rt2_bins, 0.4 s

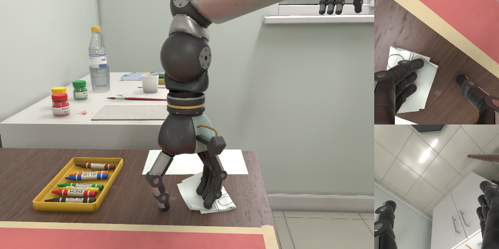R 558 52 1076, 0 0 -100, 0 100 0, 126, tips 0 -75 145, 23 74 147, 0 74 147, -23 74 147. L 458 705 781, -1 2 -100, 24 97 2, 62, tips 0 41 145, 23 -28 147, 0 -39 147, -23 -39 146. Camera 13 1084 1088, 73 -62 -29, -65 -76 -1

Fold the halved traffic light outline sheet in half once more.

0 128 128 128 128 128 128 0 128 128 128 128 128 128 128 128 128 128 128 128 125 124 148 128 128 128 128 128 128 128 128 131 129 128 128 128 128 127 129
